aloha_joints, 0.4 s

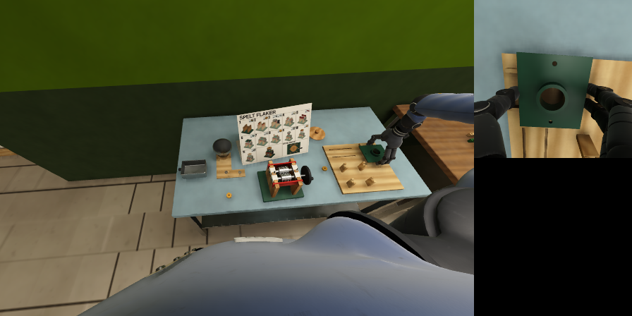R joints 79 76 -121 63 -51 14 -90, 536 -946 29, -1 0 -100, -99 12 1, 114, tips 0 -70 177, 15 67 178, -15 67 178. Torso joints 924. Base. Camera 124 -27 893, 53 -10 -84, -20 -98 -1
[1.377, 1.331, -2.112, 1.108, -0.889, 0.252, -1.567, 0.75, 0.000, -0.070, 0.177, 0.015, 0.067, 0.178, -0.015, 0.067, 0.178, 0.924, 0.000, 0.000, 0.000]

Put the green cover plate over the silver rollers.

[1.422, 1.343, -2.140, 1.125, -0.905, 0.249, -1.569, 0.65, 0.000, -0.053, 0.178, 0.015, 0.053, 0.179, -0.015, 0.054, 0.179, 0.926, 0.000, 0.000, 0.000]
